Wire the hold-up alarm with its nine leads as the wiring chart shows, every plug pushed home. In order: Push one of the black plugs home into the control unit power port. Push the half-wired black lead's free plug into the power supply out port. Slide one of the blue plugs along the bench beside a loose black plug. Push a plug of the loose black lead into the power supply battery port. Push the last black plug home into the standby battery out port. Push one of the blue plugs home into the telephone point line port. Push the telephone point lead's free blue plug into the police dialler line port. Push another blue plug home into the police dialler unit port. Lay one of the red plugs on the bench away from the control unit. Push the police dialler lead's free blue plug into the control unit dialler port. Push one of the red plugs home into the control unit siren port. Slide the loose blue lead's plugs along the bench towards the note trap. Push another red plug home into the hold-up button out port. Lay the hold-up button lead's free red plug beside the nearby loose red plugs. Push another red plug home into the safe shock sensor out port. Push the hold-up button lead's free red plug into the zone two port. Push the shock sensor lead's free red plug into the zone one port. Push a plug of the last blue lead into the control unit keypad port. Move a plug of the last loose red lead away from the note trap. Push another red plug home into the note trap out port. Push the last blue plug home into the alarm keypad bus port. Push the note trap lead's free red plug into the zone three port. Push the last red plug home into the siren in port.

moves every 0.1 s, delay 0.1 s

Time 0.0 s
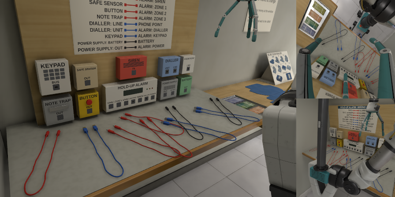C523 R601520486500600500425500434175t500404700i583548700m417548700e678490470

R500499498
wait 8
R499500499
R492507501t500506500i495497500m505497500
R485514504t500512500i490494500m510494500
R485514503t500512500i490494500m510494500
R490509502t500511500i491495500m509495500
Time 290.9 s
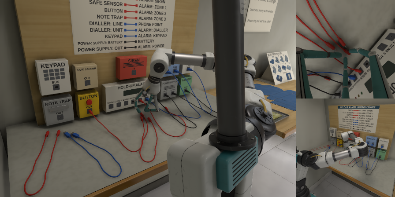C523 R500615488482594529449466579026t500481667i517510699m482510700e602548469

R501466480500521500500
R501477475500521500500e484480497
R500487473500521500500
R500494474500518500500
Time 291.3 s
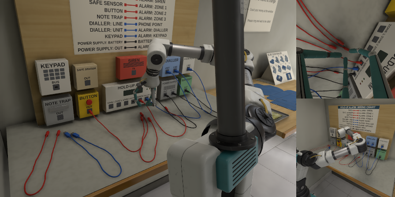C523 R500607482488594533468465588026t500481667i517510699m482510700e597541468

R500498478500514500500
R500499485500509500500
hold
hold
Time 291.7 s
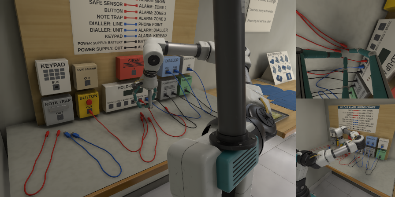C523 R500607477492594534480465592026t500481667i517510699m482510700e593539468

hold
hold
R498511499
R495523499
R493534500
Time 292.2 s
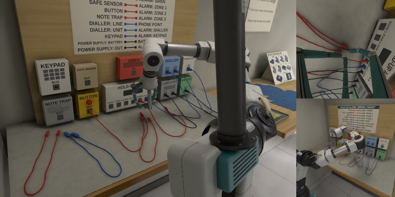C523 R500609477493594534480466592026t500481667i517510699m482510700e593540468

R493536500
R495530500500500500500
R497522499e496506502
R495512498e495504502
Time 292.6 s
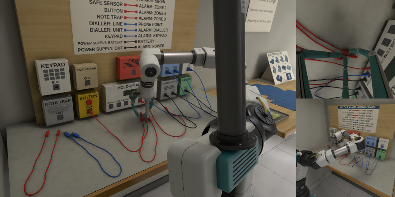C523 R498620477493594534480466592026t500481667i517510699m482510700e590543470

R492506497e492501501
R489501496
R488500496
R487499496
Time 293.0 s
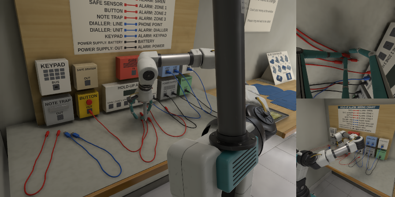C523 R495622477493594534480466592027t500481667i517510699m482510700e587543470

R489499496m501500499
R495497497m502500499
R502497499m503500498
R505497500m501500499
